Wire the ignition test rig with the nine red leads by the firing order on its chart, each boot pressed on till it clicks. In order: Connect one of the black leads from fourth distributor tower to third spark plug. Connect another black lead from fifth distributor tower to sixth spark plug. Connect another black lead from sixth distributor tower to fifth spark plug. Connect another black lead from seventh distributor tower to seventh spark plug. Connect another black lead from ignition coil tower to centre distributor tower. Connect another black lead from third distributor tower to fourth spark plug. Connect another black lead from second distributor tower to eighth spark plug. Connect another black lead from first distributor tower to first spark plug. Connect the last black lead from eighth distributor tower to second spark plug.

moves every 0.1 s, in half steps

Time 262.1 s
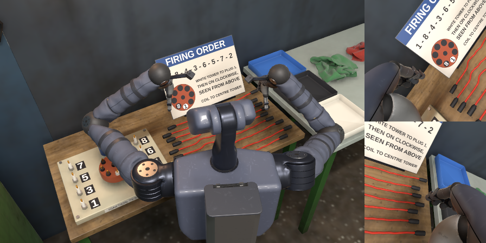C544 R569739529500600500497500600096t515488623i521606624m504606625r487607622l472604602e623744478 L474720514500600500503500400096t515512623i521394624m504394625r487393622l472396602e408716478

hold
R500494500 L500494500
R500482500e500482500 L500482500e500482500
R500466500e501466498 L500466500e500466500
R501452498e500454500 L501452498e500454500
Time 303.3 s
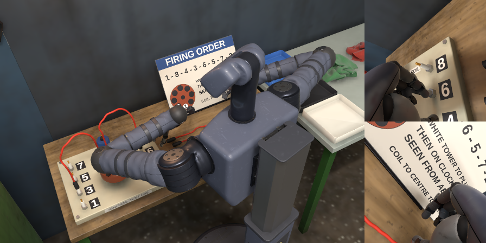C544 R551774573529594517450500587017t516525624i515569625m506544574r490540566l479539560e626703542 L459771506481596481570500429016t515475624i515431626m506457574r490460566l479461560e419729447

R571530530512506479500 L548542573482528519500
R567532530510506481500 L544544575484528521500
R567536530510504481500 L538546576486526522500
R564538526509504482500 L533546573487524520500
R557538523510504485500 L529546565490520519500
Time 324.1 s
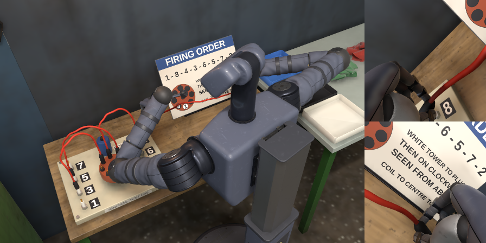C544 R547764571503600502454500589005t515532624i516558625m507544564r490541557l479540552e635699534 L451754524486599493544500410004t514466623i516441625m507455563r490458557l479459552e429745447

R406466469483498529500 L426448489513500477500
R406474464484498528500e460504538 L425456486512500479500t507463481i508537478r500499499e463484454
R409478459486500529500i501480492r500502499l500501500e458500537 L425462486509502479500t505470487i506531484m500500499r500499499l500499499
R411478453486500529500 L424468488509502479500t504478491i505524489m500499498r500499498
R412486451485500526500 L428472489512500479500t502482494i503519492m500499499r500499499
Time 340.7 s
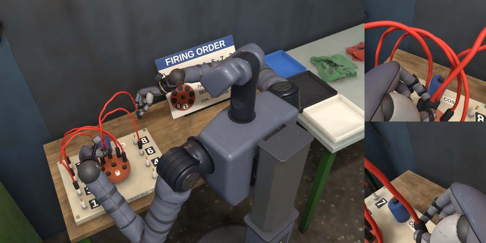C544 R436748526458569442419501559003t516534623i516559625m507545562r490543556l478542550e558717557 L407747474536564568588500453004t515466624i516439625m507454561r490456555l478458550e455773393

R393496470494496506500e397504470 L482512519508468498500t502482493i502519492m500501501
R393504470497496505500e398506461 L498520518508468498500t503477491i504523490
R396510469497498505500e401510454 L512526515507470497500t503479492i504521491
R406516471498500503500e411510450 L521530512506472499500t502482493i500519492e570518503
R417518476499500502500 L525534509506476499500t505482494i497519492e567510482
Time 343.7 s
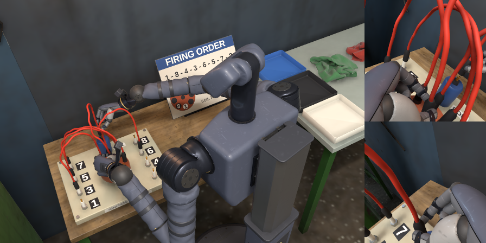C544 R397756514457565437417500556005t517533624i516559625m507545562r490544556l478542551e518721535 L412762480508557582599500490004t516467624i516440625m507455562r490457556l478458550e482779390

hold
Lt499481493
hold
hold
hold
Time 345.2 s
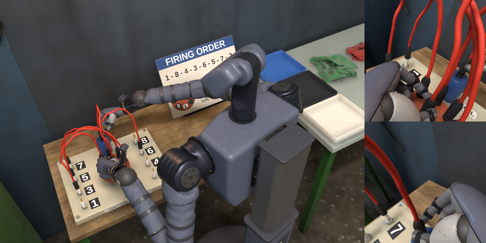C544 R398762515454564439417495556004t518533624i516559625m507545562r490544556l478542551e519725534 L413767479504562579599506490003t517466623i522440625m507455562r490457556l478458550e479776382

R501534498t501532485i507467483 L502534501t502469486i503531484
R500534500t502535482i508463479 L499532504t501466483i501535480
Rt502538479i509460475 L499528504t504463480i505539477
R500520500t503540477i509459473 L501520503t504462478i507540475
R498512499 L502514504
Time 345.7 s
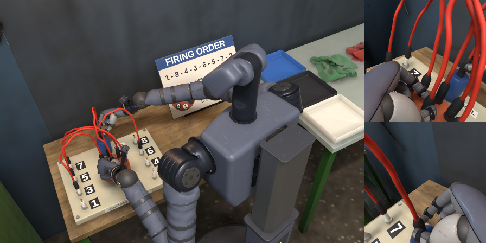C544 R398764515454564439417494556003t518535623i516560625m507545562r490544556l478542551e519727533 L413768480504561579599507490001t518463622i517437625m507455562r490457556l478458550e480776381

R498506499t503539478 L499508504
R498502499 L499504504
L499504502
hold
hold
Rt501521491i504476490 Lt502480491i503523491
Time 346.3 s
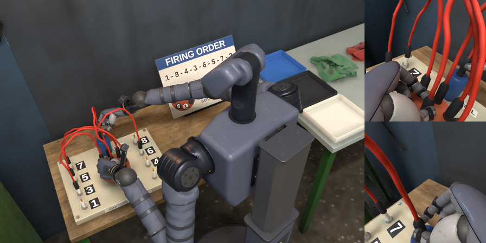C544 R398763515455565439417495556003t518535623i516560625m507545562r490544556l478542551e519726534 L413768480504562578599506490002t516463623i516437625m507455562r490457556l478458550e480776382

R501502503t500499500i500499500 L499502497t501500500i500501500
R508494510t500499500i499502500 L497496486t500501500i500498500
R521486519t500498500i499503500 L493486474498502499500t500502500i501497500
R539474531501502498500t500497500i500503500e537480542 L485468461498508499500t500502500i501497500
R557470540502504497500t499492500i500507500m500500502r500499502l500499501e553472554 L478458454497514498500t499508500i500496500m500501503r500501502l500501501
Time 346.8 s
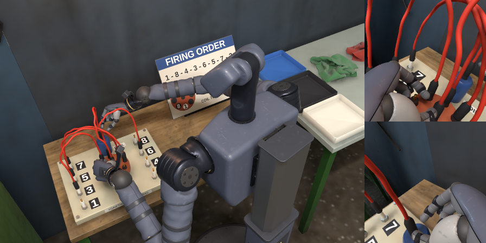C544 R404760520455566440418496557009t518531624i516564626m507545562r490544556l478542551e524724539 L411763473508563577599505486007t516466623i516433625m507455563r490457556l478458550e476773376

R578476545504506493500t498493501i499505500m500498507r500498505l501498505 L471450461495520497500t499508501i499498500m500501507r500502506l501502505
R597488545507508490500m499499508r501496505l501499504 L469442475493526496500t499507501m500502507r500501504l500501504
R603496544508510488500m499499507r500499504l501498504 L475430483491530499500m500500506r500503504l501502504
R603502540511510488500t499499500m500500505r500501504l501498503 L485422490487530501500m499500505r500501504l501501504
R604506535513512484500t499500500m500500502r500501504l501499503e588484534 L505414496484528502500m499500502r500501504l501501504
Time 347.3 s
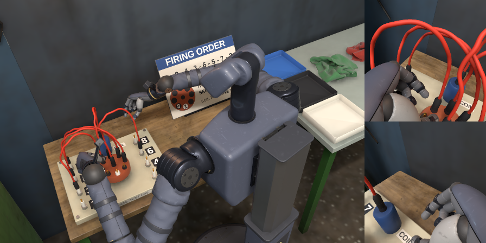C544 R430758532456575450423498564016t516525624i515569626m506543573r490541563l479538557e547719553 L405746467527569567592501462015t515475624i515432625m506457572r490460564l479461557e450759365

R603510532514514483500m500500502r500500502e582480528 L521406504482528505500m500500502r500500502
R600510533517514482500r500499501l500500501 L533408515482526509500r500500502
R593510530518512481500r500499501l500500501 L539416524481524511500m500499502l500500501
R576508526517510482500 L538434530481518511500
R562508522513510484500l500501501 L533452529483514511500e432388508
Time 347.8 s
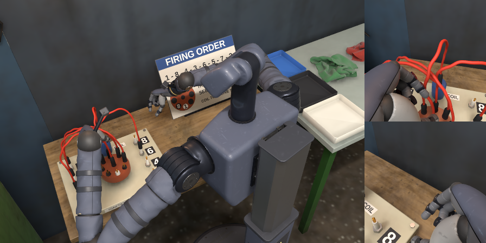C544 R454761541464587467432499573016t515525625i515569626m506543574r490540565l479538559e566715559 L415725472532583546582500443016t515475624i515432625m506456574r490460566l479461560e423733367

R556508520512508486500 L532462531487512508500e447376501
R551506517512506486500 L529470529490510508500
R542504513508506488500 L525480524493506507500
R533502512507504490500 L522486524494504506500
R529504510507504490500 L521490526494506506500
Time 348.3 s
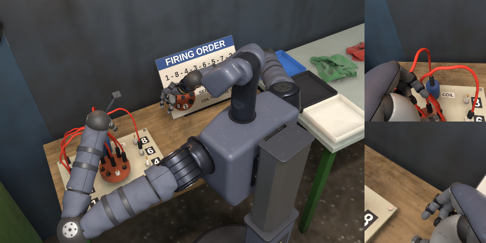C544 R467762546472593477436500577016t515525625i515569626m506543574r490540566l479539560e574713560 L422718478529589536578500438016t515475624i515432625m506456574r490460566l479461560e412714374

R530504513508504491500e515486503 L521490526494506506500e478536577
R533502512507504493500 L524490525494506506500e482534582
R545502515508506488500 L534490532490508508500e481524598
R572504521513508480500 L554494548483510515500e475502625
R594508531519510474500 L572504562478512522500e478468639
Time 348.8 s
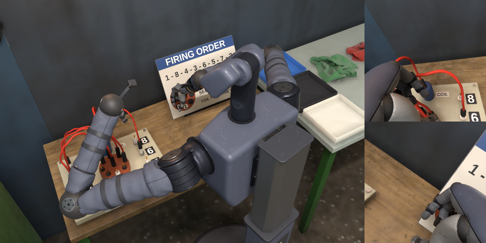C544 R481763551483598488441500581016t515525625i515569626m506543574r490540566l479539560e581709560 L432717488522594524573500432016t515475624i515432625m506456574r490460566l479461560e406720399

R602514539520510470500 L578522566476512525500e488446631
R600518540520510470500 L578540564476510525500e496446618
R596524540519508472500 L567562561477510523500e507452605
R591526541517508471500 L555578563477512523500e513454593
R591524544516506472500 L540586563479512524500e520464585
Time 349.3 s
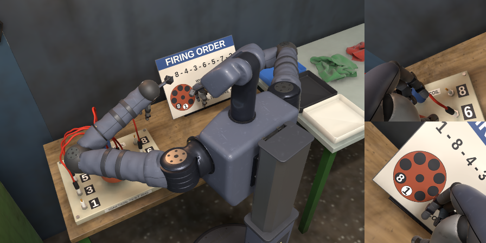C544 R508769563509599506448500585016t515525625i515569626m506543574r490540566l479539560e594706558 L449732505501600501565500424016t515475624i515432625m506456574r490460566l479461560e406707431

R594526543515506474500 L530592563479512524500e527482583
R596526540514506476500 L526596563481514526500e537504585
R594528539514504476500 L521598562481514526500
R591530541514504476500 L520596561481514526500
R585532542513504477500 L518594560482514527500
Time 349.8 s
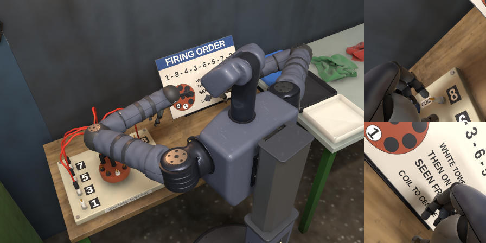C544 R535776575531593518452500588016t515525625i515569626m506543574r490540566l479539560e607705553 L454757521475595483556500417016t515475624i515432625m506456574r490460566l479461560e416708454

R586532540512504479500 L516598556485514526500
R587528536512504479500 L515598553486514524500e557530559
R581526534510504481500 L513596549487512523500
R568524531508504484500e522496488 L508586542490510519500e556544539
R556524525506502487500 L506574530493510514500e544546524
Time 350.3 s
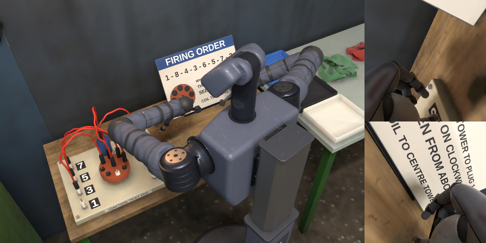C544 R557784585548585524455500589016t515525625i515569626m506543574r490540566l479539560e617706548 L456781534453585476546500411016t515475624i515432625m506456574r490460566l479461560e432717469

R538522518505502489500 L504558519493508510500
R524520511 L502542508497504505500
R511514505502500497500 L501526503501502503500
R506506502 L502512501
L503504499500500500500
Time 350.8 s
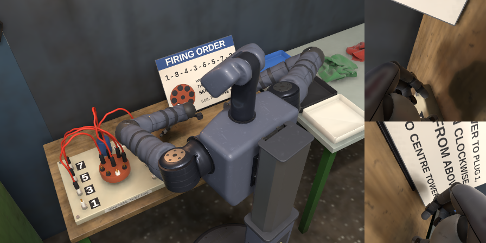C544 R562788587551582526455500589016t515525625i515569626m506543574r490540566l479539560e618707548 L456789536448582476544501410016t515475624i515432625m506456574r490460566l479461560e438722472

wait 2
R500500500
hold
R498500499 L498500499
hold
R497500501
hold
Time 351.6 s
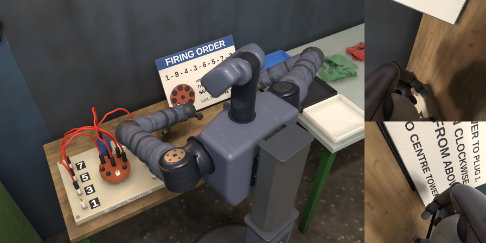C544 R561788587551582526455500590016t515525625i515569626m506543574r490540566l479539560e618707548 L456789536448582475544500410016t515475624i515432625m506456574r490460566l479461560e438723472

hold
R501500498
B494500501
B480500500
B465500500
L507492493 B454500501
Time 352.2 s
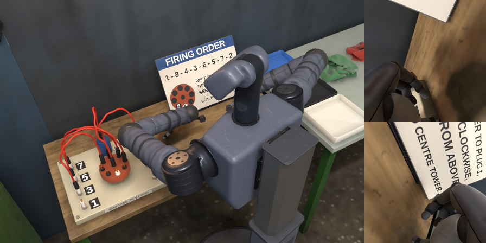C544 R566789582552582525456501590016t515525625i515569626m506543574r490540566l479539560e623707541 L461790531449582475543500410016t515475624i515432625m506456574r490460566l479461560e443723466

B447500502
B445500501
B450500501
B460500501
B473500500
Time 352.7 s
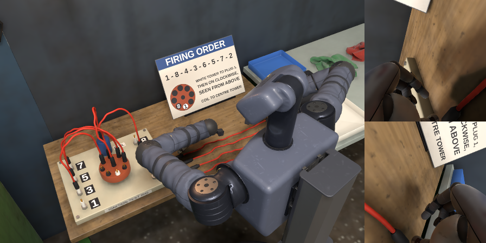C544 R583787559551582526455499589016t515525625i515569626m506543574r490540566l479539560e639707520 L478788509448582476544501410016t515475624i515432625m506456574r490460566l479461560e459723445

B488500500
hold
hold
hold
hold
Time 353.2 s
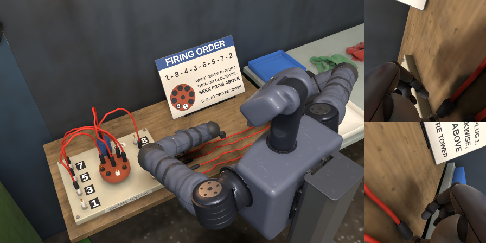C544 R584788558551582526455500589016t515525625i515569626m506543574r490540566l479539560e641707518 L479789507448582475544500410016t515475624i515432625m506456574r490460566l479461560e461723442

hold
hold
hold
hold
hold
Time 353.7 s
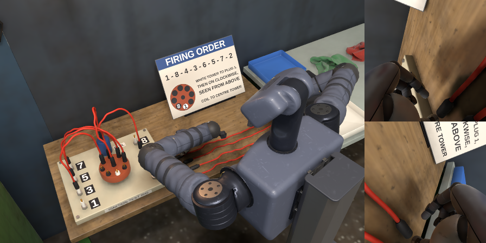C544 R585788557551582526455500589016t515525625i515569626m506543574r490540566l479539560e641707518 L480789507448582475544500410016t515475624i515432625m506456574r490460566l479461560e461723442

R504510498 L501508498
R504522498 L503520499
R501532498 L503532499
R498538499 L501538498
R498532499 L501532498
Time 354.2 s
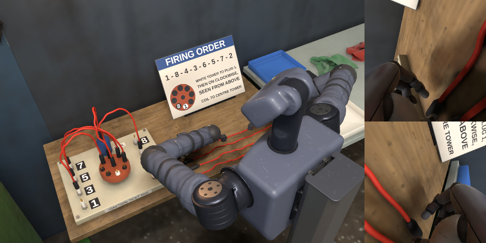C544 R585794557551582526456500590016t515525625i515569626m506543574r490540566l479539560e639709519 L480795507448582475544500410016t515475624i515432625m506456574r490460566l479461560e463726442

R499520497 L500518500
L500508500
L500502500
R500500500
Lt501501501i500500501
Rt500505500i500495500 Lt501497501i500503501
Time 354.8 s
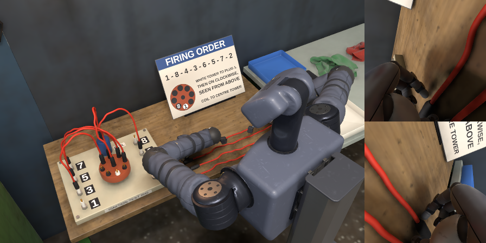C544 R585797557551582526455500590016t515525625i515569626m506543574r490540566l479539560e638710519 L480797507448582475544500410016t514475624i515432625m506456574r490460566l479461560e464728442

Ri500494500 Lt501496500i500504500
Rt500505500i500494500 L499502497t500494500i500507500
R498500499t500505500i501494500 Lt501494500i501507500
Rt500504500i501494500 Lt501495500i501507500
Ri500497500 Lt500495500i501508500
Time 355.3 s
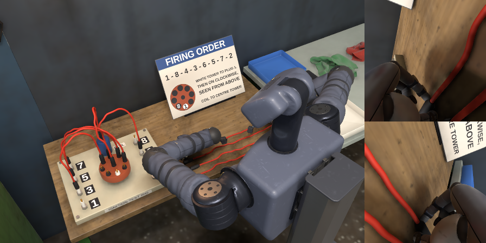C544 R585797557551582526455500590006t515531625i516561626m506543574r490540566l479539560e638710519 L480797507448582475544501410007t515469625i515437627m506456574r490460566l479461560e463728442

Rt501516494i502482493m500500499r500500499l500500499 Lt501499500i501506499
Rt503532485i506468483m500500497r500500497l501500497 Lt502483494i504520492m500500498r500500498l500499499
R500500500t504535483i507466481 Lt504467485i507534482m500500497r500500497l501500497
Rt503527489i505475488m500500497r500500497l501501497 Lt506456474i509542472m500500497r500500497l501500497
R503500499t502520493i503481492m500500497r500500497 Lt506457476i509542473m500500497r500500497l501499497
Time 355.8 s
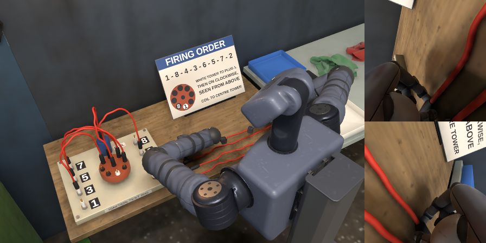C544 R585797557551582526455500589004t515533624i516559625m506544571r490540562l479540556e638710519 L480797507448582476544501410003t515466624i516441626m506456572r490460563l479461557e463728442

Rm500500497l500500498 Lt507457476m500500497r500500497l501500497
R500500500m500500497r500500497l500500498 Li510543473m500500497r500500497l500500498
Lt507459477m500500497r500500497l500500498
Rm500500497r500501497l500501498 L498502499
R497492501499500502500 L498494499502500497500m500500497r500499497l500499498
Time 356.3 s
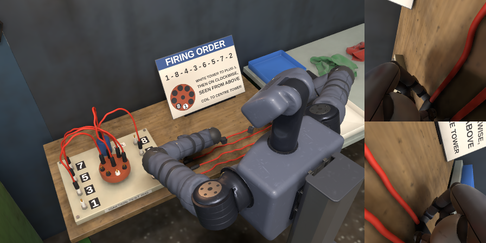C544 R585797557551582526455500590004t515532624i516559625m506544567r490540558l479540553e638710519 L480797506448582475544501410003t515465624i515440626m506456568r490460559l479460554e463728442

R496478499497500508500m500500497l500501498 L498480496503498492500
R491458499493500514500r499501499 L493456493507496486500t506462479i509542475m500500497l500499498e465476484
R486442496490498519500 L486432488510494481500t505468485i508536482m500500497r500499498e448462473
R472430491489496524500t503521492m500501498r500501499l500501499 L476414482514492476500t504476490i506529487l500499498e437458461
R454422486487496527500 L471408468514488471500t503478492i505526489m500499498
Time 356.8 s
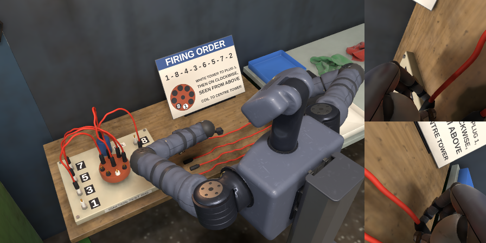C544 R581785556539590521454499589004t515533624i516559625m507544563r490542556l478542551e646705515 L478784504462590481548501412003t515466624i515440626m507455563r490458556l478459551e452721436

R440424482483496529500 L464410460515484469500t504473489i506530486r499498499
R431428481482496531500 L459416456517484471500t504469486i507534483l500499500
R425438476482496534500 L454428453519484472500t505464482i508537480e438478413
R417452466482498534500 L449438450519482472500t506460479i509540477l500500501e444476408
R408462461482500534500 L447450446518482473500t507457476i510543473
